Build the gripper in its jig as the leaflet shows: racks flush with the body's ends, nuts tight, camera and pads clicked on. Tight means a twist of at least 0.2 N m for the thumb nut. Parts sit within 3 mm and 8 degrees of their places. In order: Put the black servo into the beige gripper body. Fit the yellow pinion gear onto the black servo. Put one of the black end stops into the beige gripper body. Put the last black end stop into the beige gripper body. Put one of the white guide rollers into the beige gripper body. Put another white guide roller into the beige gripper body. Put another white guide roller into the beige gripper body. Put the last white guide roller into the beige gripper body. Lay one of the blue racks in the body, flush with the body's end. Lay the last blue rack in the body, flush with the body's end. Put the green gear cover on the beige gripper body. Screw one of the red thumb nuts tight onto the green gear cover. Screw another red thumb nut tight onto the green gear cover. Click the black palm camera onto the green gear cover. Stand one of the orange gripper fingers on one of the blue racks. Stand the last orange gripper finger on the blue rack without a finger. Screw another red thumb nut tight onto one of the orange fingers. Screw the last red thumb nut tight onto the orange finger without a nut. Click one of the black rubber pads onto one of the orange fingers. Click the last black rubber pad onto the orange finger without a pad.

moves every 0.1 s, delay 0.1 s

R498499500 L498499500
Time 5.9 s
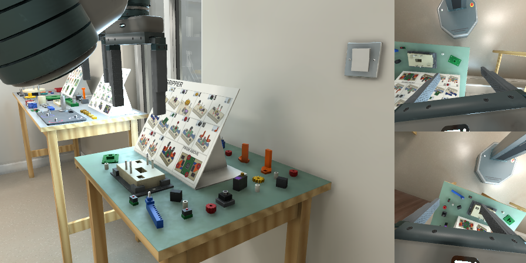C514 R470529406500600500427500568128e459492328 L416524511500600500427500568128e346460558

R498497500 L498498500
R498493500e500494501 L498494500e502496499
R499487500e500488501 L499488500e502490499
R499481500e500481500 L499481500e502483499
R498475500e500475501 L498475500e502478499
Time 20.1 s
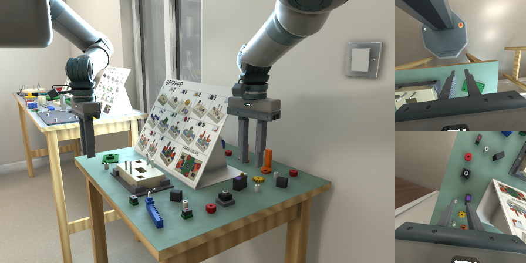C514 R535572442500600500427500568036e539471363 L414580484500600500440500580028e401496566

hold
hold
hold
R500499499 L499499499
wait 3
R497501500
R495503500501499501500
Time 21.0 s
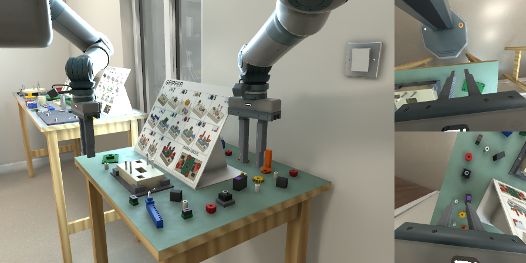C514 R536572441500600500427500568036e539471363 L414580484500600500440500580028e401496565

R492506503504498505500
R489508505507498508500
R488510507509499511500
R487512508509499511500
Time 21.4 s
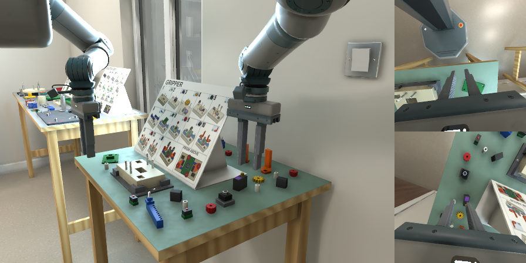C514 R533574443495600505426493566036e538473360 L414580484500600500440500580028e401496565

R490515506507500508500
R492516506505500505500
R494517504
R495516503
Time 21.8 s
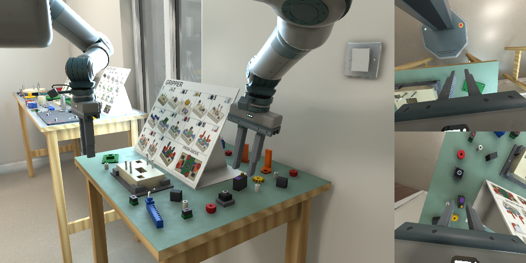C514 R530579445485598512427481565036e537477359 L414580484500600500440500580028e401496565

R497513501
R498509501
hold
R498502500500500500477
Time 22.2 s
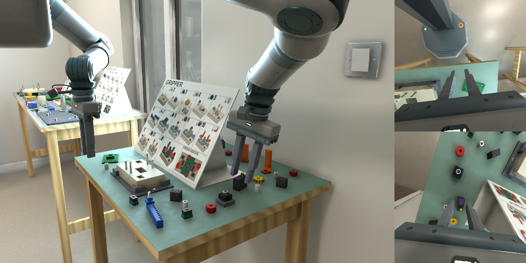C514 R529584446485598513427480565036e536480360 L414580484500600500440500580028e401496565

hold
hold
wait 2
R499497499
R500494499500500500504
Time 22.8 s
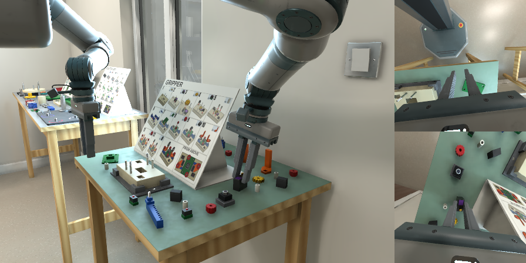C514 R529584446485598513427480565020e536480360 L414580484500600500440500580028e401496565

R501488498
R502483498
R503479496499500498500
R504478495497500497500
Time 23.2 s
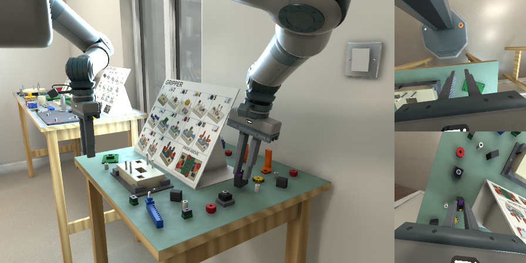C514 R530580445485598513427480565020e537477359 L414580484500600500440500580028e401496565

R507478493494500494500
R508479492491500491500
R509479492491499489500e507482515
R505479492491499490500e506484513
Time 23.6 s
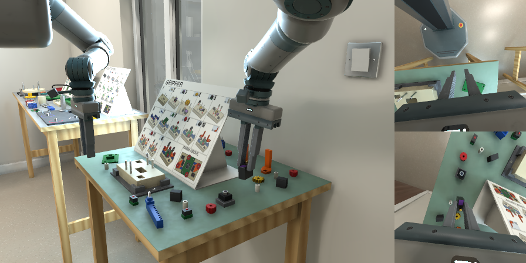C514 R533573442494600505425492566020e538472360 L414580484500600500440500580028e401496565

R497478493494496493500e505484508
R485477492497492496500
R469476491499486499500
R456475489499480500500
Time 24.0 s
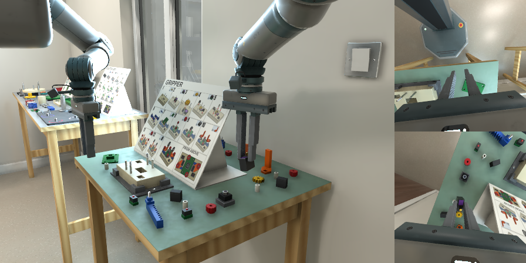C514 R530566440500600500420500560020e540467361 L414580484500600500440500580028e401496565

R445476490500475500500
R439477492500471500500
R435483496500469501500
R433491500499468501500
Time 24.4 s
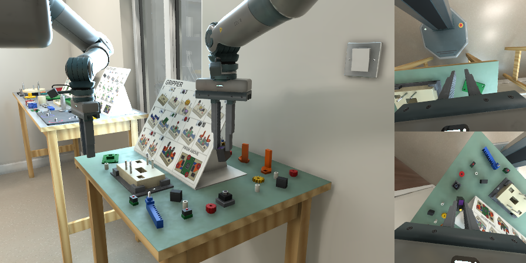C514 R511558437501600501406501533020e540465362 L414580484500600500440500580028e401496565

R432499506499467501500
R432504511499466500500
R433506517500466500500e497516563
R435508522500466500500e494516570
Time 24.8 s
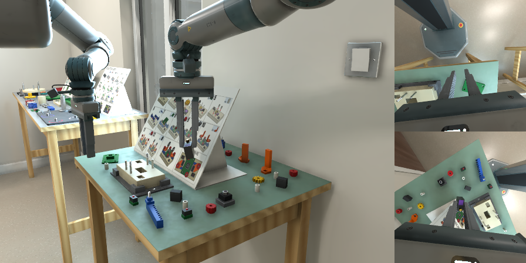C514 R489559440501600500400501495020e540470377 L414580484500600500440500580028e401496565

R438510528500468501500
R442514531500469501500
R448519532500472501500
R456523529500475500500
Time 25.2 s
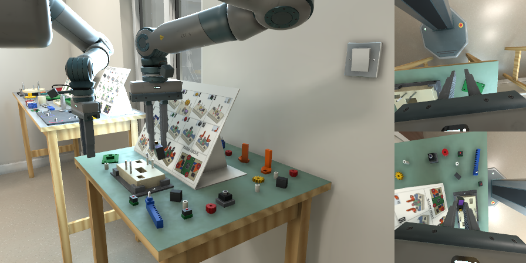C514 R469564450500600499409500459020e536476402 L414580484500600500440500580028e401496565

R467523523500482500500 L499499499
R478522515501488500500
R488518508501494500500
R495514503
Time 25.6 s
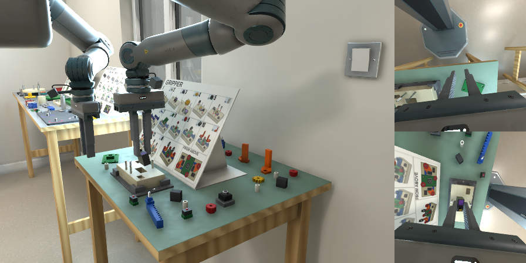C514 R460571457500600499417500444020e530482414 L413580484500600500440500580028e401496565

R498509500
hold
R499502499
hold
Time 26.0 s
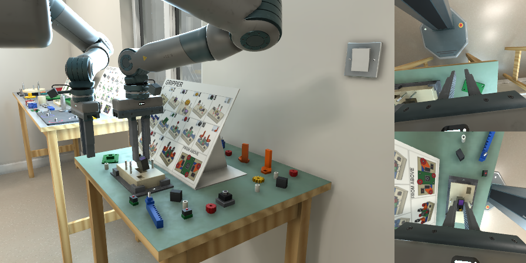C514 R460574457500600500417500444020e529484414 L413580484500600500440500580028e401496565

hold
hold
R500499499
hold
hold
R500499499
hold
hold
R500499499
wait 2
R499500498498499504500
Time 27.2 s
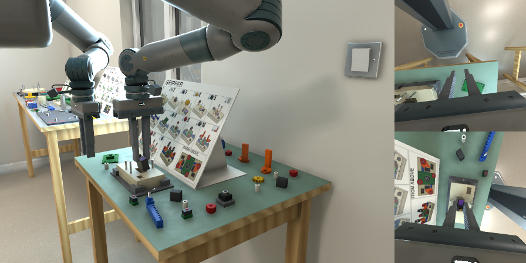C514 R460574457500600500417500444020e529484414 L413580484500600500440500580028e401496565

R498500498494499510500
R498501499491499514500
R498501500491500513500
R498503500494500510500
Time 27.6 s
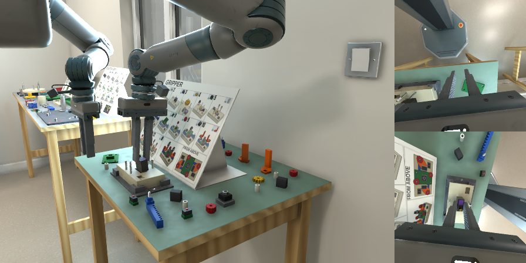C514 R460575457488599491419485444020e531482412 L413580484500600500440500580028e401496565

R498504500
R499505499
R500506498
R500507498
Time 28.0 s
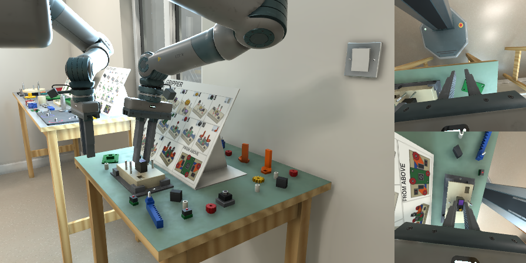C514 R460576457483598489420480444020e531483411 L413580484500600500440500580028e401496565

R500506499
R500506499
R500506499
R499506499
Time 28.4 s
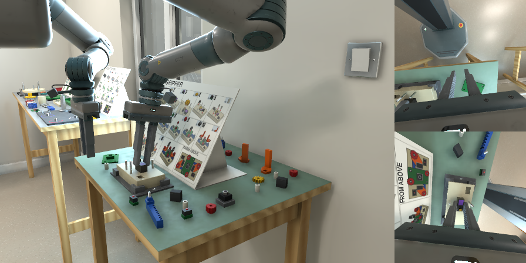C514 R460579457483598489420480444020e530484411 L413580484500600500440500580028e401496565

R499506499
R499506498
R500506499
R500505499
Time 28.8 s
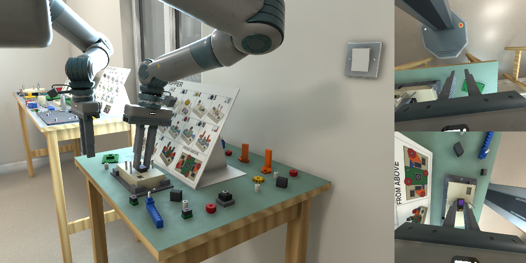C514 R459581457484598489420480444020e529486411 L413580484500600500440500580028e401496565

hold
hold
hold
R500499499500500500500
hold
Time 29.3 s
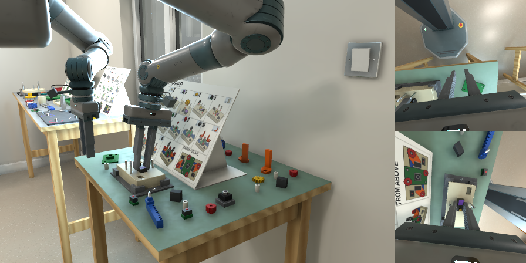C514 R459581457484598489419481444020e529486411 L413580484500600500440500580028e401496565

hold
hold
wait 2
R500498499
R500497499
